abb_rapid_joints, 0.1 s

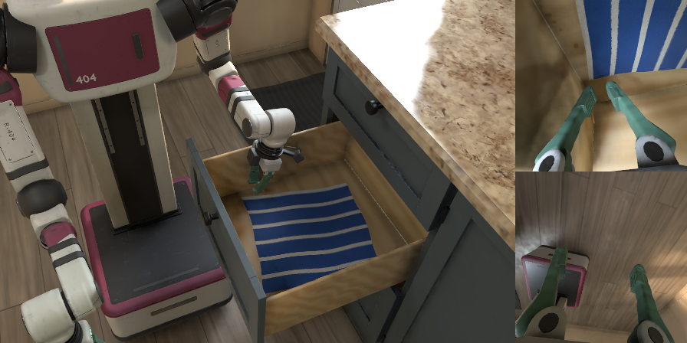R joints 26 -2 70 0 -95 8, 466 -212 561, 0 0 -100, 0 -100 0, 100. L joints -34 12 121 27 -91 84, 144 284 524, -4 -25 -97, 100 -4 -3, 18. Torso joints 585. Camera 913 -46 1506, -61 27 -74, 39 92 1
T_ROB_R: MoveAbsJ [26.3,-1.9,70.2,0.0,-95.3,8.3], vmax, fine, tool0;
T_ROB_R: g_MoveTo 100.0;
T_ROB_L: MoveAbsJ [-34.0,11.8,120.9,26.8,-90.8,84.4], vmax, fine, tool0;
T_ROB_L: g_MoveTo 18.3;
Set_torso [585.2];

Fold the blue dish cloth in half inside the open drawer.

T_ROB_R: MoveAbsJ [26.3,-1.9,71.6,-0.1,-96.7,8.3], vmax, fine, tool0;
T_ROB_L: MoveAbsJ [-34.2,12.1,122.4,27.1,-91.8,85.1], vmax, fine, tool0;
Set_torso [560.5];
